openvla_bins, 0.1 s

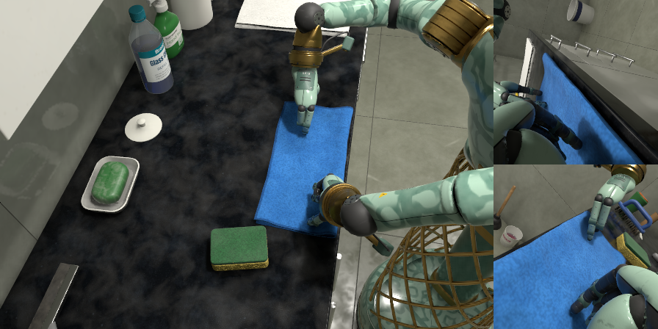R 123 -89 933, 8 59 80, -20 80 -57, 27, tips 12 11 104, 12 65 105, 5 37 62. L 119 76 814, -39 45 80, -23 80 -56, 25, tips 14 -13 105, 13 -64 106, 5 -36 62. Camera 724, -7 -59 -81

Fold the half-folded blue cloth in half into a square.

125 126 122 128 128 128 90 128 128 128 128 128 128 128 128 128 128 123 124 128 128 128 98 128 128 128 128 128 128 128 128 128
